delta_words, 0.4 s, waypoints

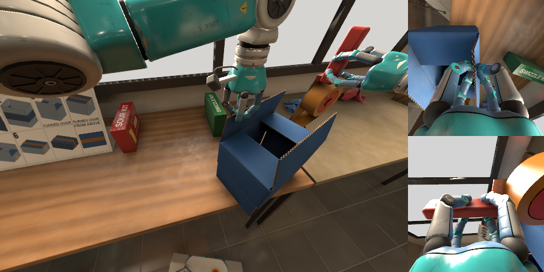R 364 118 401, -45 7 89, -60 71 -36, 27, tips 0 -20 123, 20 0 122, 0 21 123, -21 0 123. L 89 208 292, 0 100 0, -98 0 19, 2, tips 0 7 122, 9 0 122, 0 -8 122, -9 0 122. Base. Head 6 44. Camera 468, 0 69 72, 100 0 0

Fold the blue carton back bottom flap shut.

R up 1 near 1 tipaway 0 close 15t499525485i462503468m497458459r540503468 L left 11 up 1 away 17 cw 3 close 2t500483489i476500481m500526480r526500481 B500500500
